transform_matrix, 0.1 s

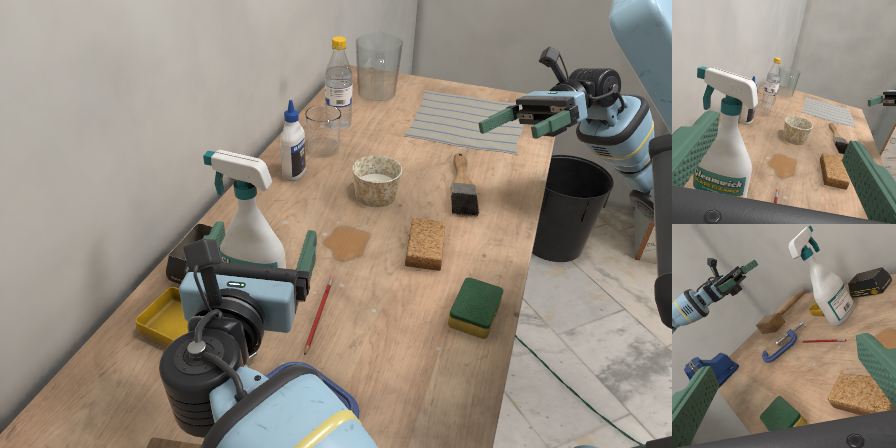R 400 -267 1104, 57 82 -9, 74 -56 -38, 110. L 623 200 1156, 23 -97 -3, -97 -23 0, 99. Camera 354 660 1594, 28 -73 -62, -93 -37 0
right matrix: 0.358 0.742 0.567 0.400 -0.147 -0.556 0.818 -0.267 0.922 -0.376 -0.090 1.104; gripper: 0.110
left matrix: 0.004 -0.974 0.227 0.623 -0.034 -0.227 -0.973 0.200 0.999 -0.004 -0.034 1.156; gripper: 0.099

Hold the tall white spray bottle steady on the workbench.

right matrix: 0.358 0.741 0.567 0.400 -0.148 -0.555 0.819 -0.267 0.922 -0.377 -0.089 1.104
left matrix: 0.010 -0.975 0.220 0.668 -0.022 -0.220 -0.975 0.180 1.000 0.004 -0.024 1.137; gripper: 0.096
